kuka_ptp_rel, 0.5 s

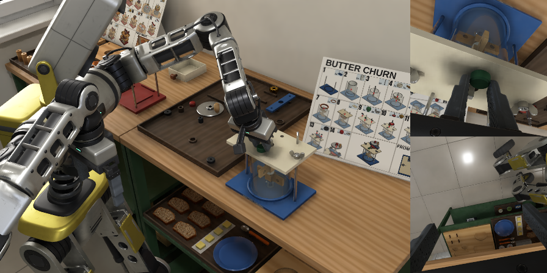R joints 117 57 -70 130 -49 110 -162, 250 -198 332, 0 0 -100, -91 41 0, 110. L joints 112 31 -113 99 88 -97 137, 473 211 186, 12 45 -88, -96 27 0, 24. Torso joints 437. Base. Camera 756 -806 970, -33 75 -58, 93 35 -7

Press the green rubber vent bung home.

R: PTP_REL {A1 -0.11, A2 0.01, A3 -0.07, A4 0.00, A5 -0.14, A6 -0.04, A7 -0.08}
L: PTP_REL {A1 0.16, A2 -0.06, A3 0.25, A4 -0.32, A5 0.18, A6 -0.31, A7 -0.34}
L: GRIP(0.3)
